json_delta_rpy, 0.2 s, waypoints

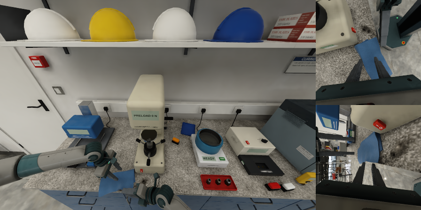R 357 195 893, 18 84 -50, -10 -49 -86, 25. L 433 260 941, 4 -22 -97, -99 9 -6, 45. Camera 143 5 1658, 83 2 -56, 3 -100 0

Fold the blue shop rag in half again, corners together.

{"right": {"position": {"x": -3.4, "y": -12.7, "z": 7.2}, "rotation": {"roll": 0.1, "pitch": -0.1, "yaw": 0.0}}, "left": {"position": {"x": -28.4, "y": 43.2, "z": 8.2}, "rotation": {"roll": -4.0, "pitch": -17.1, "yaw": -11.0}}}
